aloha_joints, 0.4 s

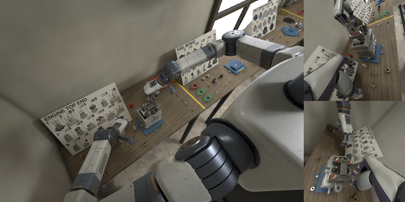R joints 68 21 -97 96 57 -42 19, 479 73 228, -1 0 -100, 42 91 0, 1, tips 14 35 124, 16 57 126, 7 45 62, -10 42 56, -21 41 51. L joints 20 72 -55 109 72 -29 -19, 417 297 170, 0 0 -100, -67 74 0, 81, tips 15 2 124, 24 -95 125, 6 -95 125, -10 -40 66, -21 -39 59. Torso joints 938. Base. Camera 88 344 950, 44 -31 -84, -58 -82 0
[0.341, 1.260, -0.966, 1.908, 1.264, -0.509, -0.337, 0.85, 0.015, 0.002, 0.124, 0.024, -0.095, 0.125, 0.006, -0.095, 0.125, -0.010, -0.040, 0.066, -0.021, -0.039, 0.059, 1.194, 0.372, -1.692, 1.681, 0.991, -0.741, 0.333, 0.01, 0.014, 0.035, 0.124, 0.016, 0.057, 0.126, 0.007, 0.045, 0.062, -0.010, 0.042, 0.056, -0.021, 0.041, 0.051, 0.938, 0.000, 0.000, 0.000]

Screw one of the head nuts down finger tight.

[0.340, 1.259, -0.967, 1.906, 1.264, -0.508, -0.339, 0.85, 0.015, 0.002, 0.125, 0.024, -0.095, 0.125, 0.006, -0.095, 0.125, -0.010, -0.040, 0.065, -0.021, -0.039, 0.060, 0.983, 0.260, -1.537, 1.777, 0.382, -1.332, 1.240, 0.01, 0.019, 0.050, 0.118, 0.019, 0.039, 0.119, 0.007, 0.045, 0.062, -0.011, 0.043, 0.055, -0.021, 0.041, 0.051, 0.939, 0.000, 0.000, 0.000]
